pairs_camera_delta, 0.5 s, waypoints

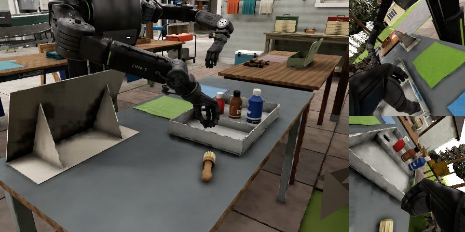R 103 28 852, 17 97 17, 77 -24 59, 0, tips 13 37 103, 18 49 105, 3 48 105, -10 48 102, -23 47 92. L 186 -256 1314, 0 93 37, 59 -30 75, 60, tips 13 -3 104, 17 -76 105, 3 -76 105, -11 -76 102, -23 -78 91. Base. Camera 1260, 0 -93 -37

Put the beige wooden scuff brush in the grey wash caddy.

R: position x=+0 y=-3 z=-1 rotation rx=+0.0 ry=+0.0 rz=+0.1 thumb thumb_x=+3 thumb_y=+22 thumb_z=-9 index index_x=-1 index_y=-15 index_z=-5 middle middle_x=+0 middle_y=-10 middle_z=-2 ring ring_x=+0 ring_y=-6 ring_z=+0 little little_x=+1 little_y=-2 little_z=+0 | L: position x=+0 y=+0 z=+0 rotation rx=+0.1 ry=+0.0 rz=+0.0 grip=-1 thumb thumb_x=+0 thumb_y=+0 thumb_z=+0 index index_x=+0 index_y=+0 index_z=+0 middle middle_x=+0 middle_y=+0 middle_z=+0 ring ring_x=+0 ring_y=+0 ring_z=+0 little little_x=+0 little_y=+0 little_z=+0 | base forward=+0 left=+0 turn_left=+0.0
